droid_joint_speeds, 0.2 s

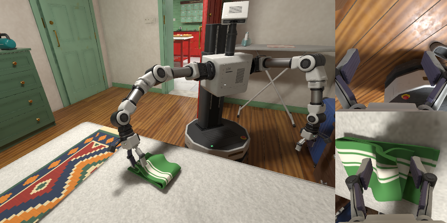R joints 120 65 45 0 -58 -9, 498 -769 570, 41 20 -89, -70 -55 -45, 62. L joints 107 0 90 0 -17 0, 563 248 407, 0 0 -100, 0 -100 0, 96. Torso joints 325. Camera 1101 -828 1122, -85 29 -45, 33 94 -3

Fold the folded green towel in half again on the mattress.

[-0.23, -0.17, -0.17, 0.22, -0.07, 0.01, 0.36, 0.00, 0.00, 0.00, 0.00, 0.00, 0.00, 0.00, 0.000]
